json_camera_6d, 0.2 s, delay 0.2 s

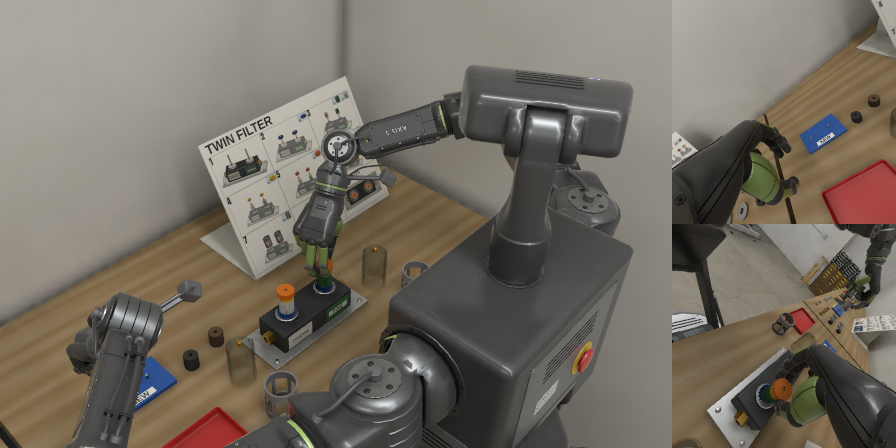R -20 76 1382, 0 78 62, -41 57 -72, 24, tips 9 27 124, 24 65 125, 6 67 125, -10 43 56, -22 42 51. L -315 221 1066, -1 78 62, 72 44 -53, 35, tips 15 -22 124, 24 -72 125, 7 -72 126, -10 -40 66, -21 -39 60. Base. Camera 1862, 1 -78 -62
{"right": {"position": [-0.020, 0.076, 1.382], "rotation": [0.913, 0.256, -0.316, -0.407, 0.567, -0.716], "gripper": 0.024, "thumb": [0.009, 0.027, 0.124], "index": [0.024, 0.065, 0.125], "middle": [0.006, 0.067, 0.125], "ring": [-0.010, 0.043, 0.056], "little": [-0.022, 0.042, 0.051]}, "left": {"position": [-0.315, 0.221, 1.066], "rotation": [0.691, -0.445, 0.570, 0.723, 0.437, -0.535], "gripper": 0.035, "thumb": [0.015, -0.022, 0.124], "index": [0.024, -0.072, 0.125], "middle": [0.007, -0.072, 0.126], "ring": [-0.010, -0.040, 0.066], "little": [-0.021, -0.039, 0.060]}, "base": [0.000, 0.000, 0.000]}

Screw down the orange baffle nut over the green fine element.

{"right": {"position": [-0.022, 0.075, 1.382], "rotation": [0.913, 0.259, -0.314, -0.407, 0.565, -0.717], "gripper": 0.010, "thumb": [0.015, 0.034, 0.122], "index": [0.023, 0.062, 0.124], "middle": [0.006, 0.064, 0.124], "ring": [-0.010, 0.043, 0.056], "little": [-0.021, 0.041, 0.051]}, "left": {"position": [-0.316, 0.221, 1.066], "rotation": [0.691, -0.445, 0.570, 0.723, 0.437, -0.535], "gripper": 0.036, "thumb": [0.015, -0.021, 0.124], "index": [0.024, -0.072, 0.125], "middle": [0.007, -0.072, 0.126], "ring": [-0.010, -0.040, 0.066], "little": [-0.021, -0.039, 0.059]}, "base": [0.000, 0.000, 0.000]}
